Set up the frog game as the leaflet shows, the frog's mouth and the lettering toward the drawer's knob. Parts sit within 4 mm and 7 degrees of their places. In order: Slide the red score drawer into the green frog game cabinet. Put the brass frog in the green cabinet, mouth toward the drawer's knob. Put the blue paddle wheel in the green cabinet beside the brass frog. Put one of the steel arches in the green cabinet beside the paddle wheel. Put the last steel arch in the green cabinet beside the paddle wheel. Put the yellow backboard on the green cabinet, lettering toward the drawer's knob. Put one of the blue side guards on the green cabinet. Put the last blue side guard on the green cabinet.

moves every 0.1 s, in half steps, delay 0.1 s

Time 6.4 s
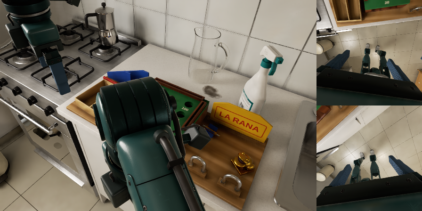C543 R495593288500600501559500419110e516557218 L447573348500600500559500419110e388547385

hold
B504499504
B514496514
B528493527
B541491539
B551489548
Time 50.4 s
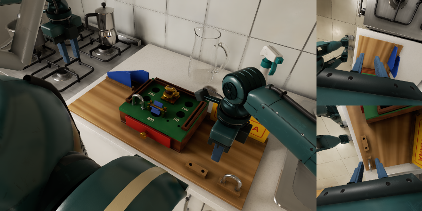C543 R543620330499600500556501583034e572568261 L431602413500600501556500583030e359551392

R525528477
R509526492
R501516498
hold
hold
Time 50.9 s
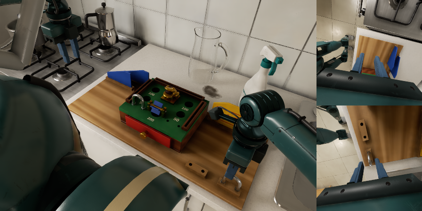C543 R549627324499600500556501583034e571569252 L431602413500600501556500583030e359551392

hold
R497520501501502498500
R496542501
R496554499
R500554500
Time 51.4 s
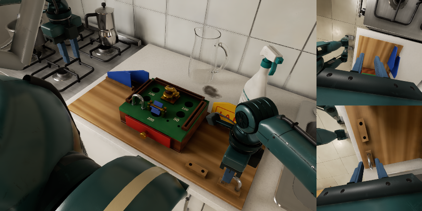C543 R548633324500600500556500583034e571571253 L431602413500600501556500583030e359551392

R500544500
R500532500
R500516500
R500504500
hold
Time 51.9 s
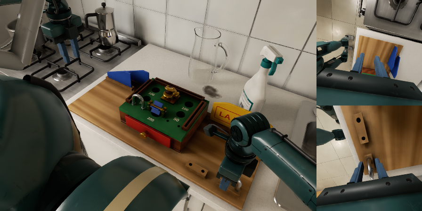C543 R549641324500600500556500583034e571574253 L431602413500600501556500583030e359551392

R500500500500500500466
hold
hold
hold
hold
hold
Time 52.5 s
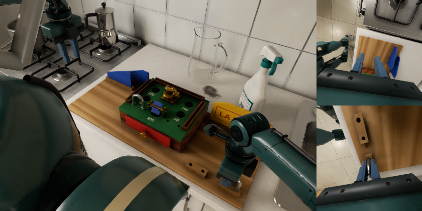C543 R549641324500600500556500583010e571574253 L431602413500600501556500583030e359551392

hold
hold
R500484500
R499464502
R492446510
R482438523e505478529
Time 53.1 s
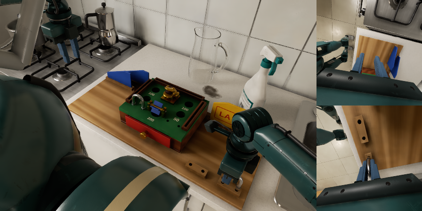C543 R548636325500600500556500583010e571573253 L431602413500600501556500583030e359551392

R461434548
R442436571
R429446586
R423460592
R421470596
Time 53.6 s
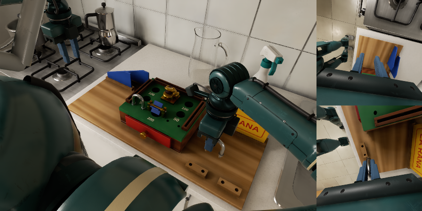C543 R535620341500600500556500583010e571569272 L431602413500600501556500583030e359551392

R421478596
R423486592e455488609
R429494586
R447508564
R467520542
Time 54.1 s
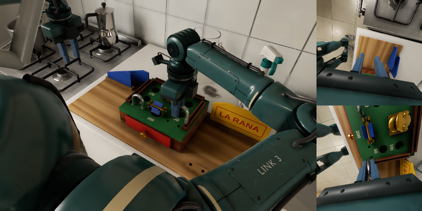C543 R514616366500600499556501583010e561567304 L431602413500600501556500583030e359551392

R487528519
R498526506
R500516500
hold
hold
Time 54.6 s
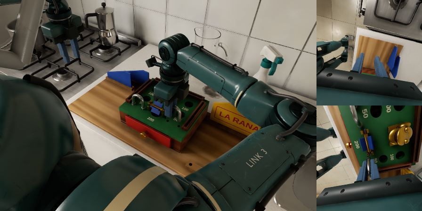C543 R512622369500600500556500583010e557570309 L431602413500600501556500583030e359551392

hold
R503504499
R503508497497500501500
R501512496
R501512498
R500508500
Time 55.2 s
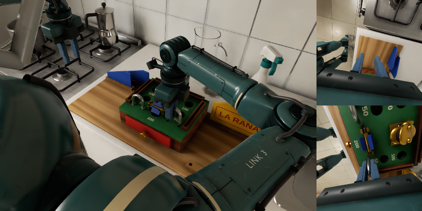C543 R512624369499600499556502583010e557571309 L431602413500600501556500583030e359551392

R500506500
R500508500
R500510500
R500508500
hold
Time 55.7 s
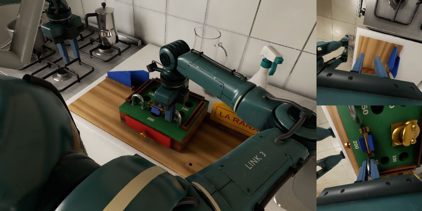C543 R512626369499600499556501583010e557572309 L431602413500600501556500583030e359551392

hold
R500504500
R500506500
R500508500
R500506500
hold
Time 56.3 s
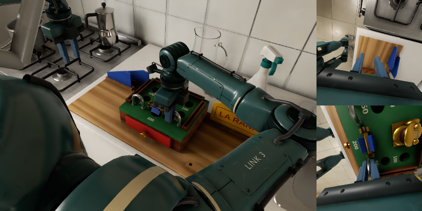C543 R512627369499600499556501583010e557573309 L431602413500600501556500583030e359551392

hold
R500502500500500500516
hold
hold
hold
hold
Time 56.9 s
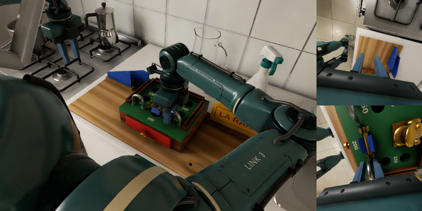C543 R512628369499600499556501583026e557573309 L431602413500600501556500583030e359551392

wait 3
R500476500
R501450498500500500504
R504440499
R515446501
R547456503e515470482
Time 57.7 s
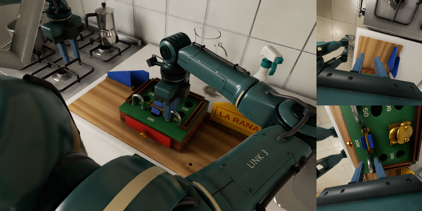C543 R512619369499600499556501583030e557569309 L431602413500600501556500583030e359551392

R581466504
R606476506
R616482507
R620486506
R621490505501498498500
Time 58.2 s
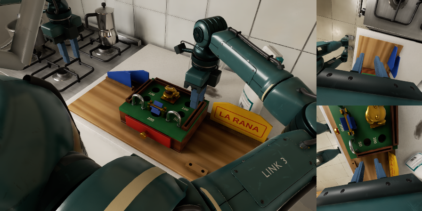C543 R534611370499600499556502583030e562564301 L431602413500600501556500583030e359551392

R621496505
R614502505
R598508503e502496494
R575516502e501500498
R544522502e501506498
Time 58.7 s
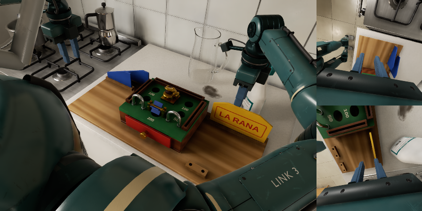C543 R565610371499600499556502583030e565564297 L431602413500600501556500583030e359551392

R516528501e501508498
R503518503e499506497
hold
hold
hold
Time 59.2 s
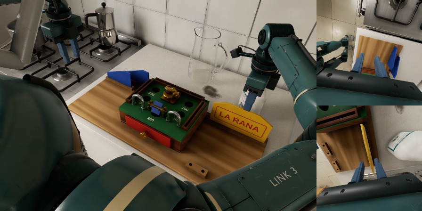C543 R570615371499600499556501583030e564565297 L431602413500600501556500583030e359551392

R499518502
R499538502
R499550502502498501500
R501548503
R500540500500500500500
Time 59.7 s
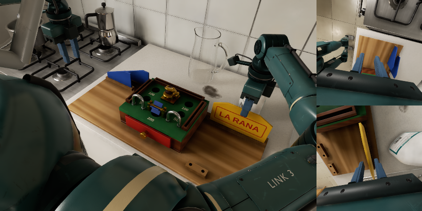C543 R570623372499600500555500584030e564568297 L431602413500600501556500583030e359551392

R500528500
R499514502
R500504500
hold
R500500500500500500470
